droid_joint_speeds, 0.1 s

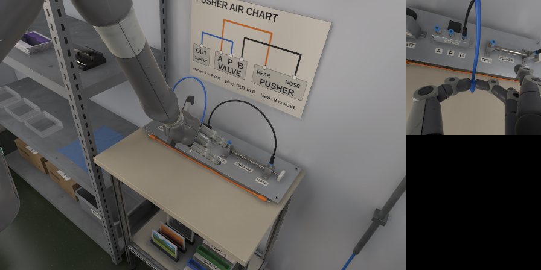R joints 15 39 15 119 3 -10 61, 667 7 113, 53 10 -84, 38 -92 13, 6, tips 0 -17 156, 30 96 176, 0 13 159, -30 95 176. Torso joints 879. Camera 207 -579 752, 50 60 -63, 79 -61 5

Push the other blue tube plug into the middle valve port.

[-0.23, 0.03, -0.03, 0.28, 0.39, -1.22, 0.78, 1.00, 0.000, 0.000, 0.000, 0.000, 0.000, 0.000, 0.000, 0.000, 0.000, 0.000, 0.000, 0.000, -0.006]
